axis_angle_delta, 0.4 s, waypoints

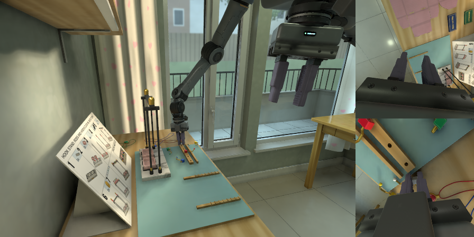R 304 -411 23, -4 18 -98, 79 -59 -14, 13. L 342 245 404, 16 0 -99, 81 -57 13, 34. Base. Camera 654 490 472, -33 -90 -30, -94 35 -2

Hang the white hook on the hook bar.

right position: -0.6 0.6 6.4; rotation: 0.34 -0.85 -0.42 4.9; gripper: 0.7
left position: 0.0 0.0 0.0
base: 0.0 0.0 0.0
